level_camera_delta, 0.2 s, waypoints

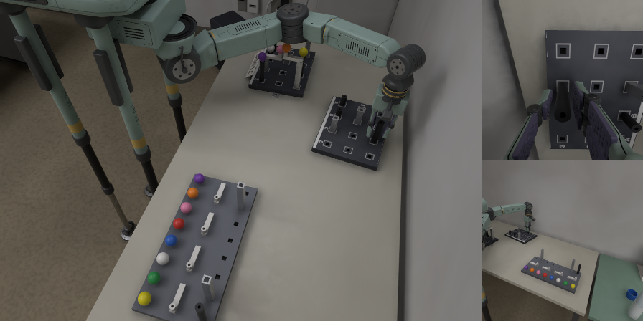R 403 804 762, 0 100 0, -92 0 39, 32. Base. Camera 876, -1 78 63, 100 1 0

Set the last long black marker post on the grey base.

R499469498 B500500500
